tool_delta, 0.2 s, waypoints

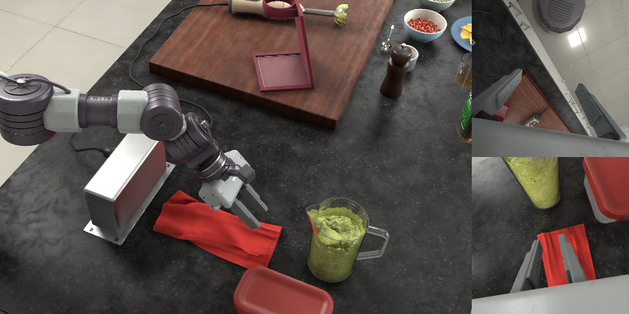R 71 963 704, 62 75 -25, -37 0 -93, 31. L -360 707 1266, 0 100 0, -36 0 93, 104. Camera 1025, 2 74 67, 100 -2 0

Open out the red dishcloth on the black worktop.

R498448495505501495500 L500499500500500500500
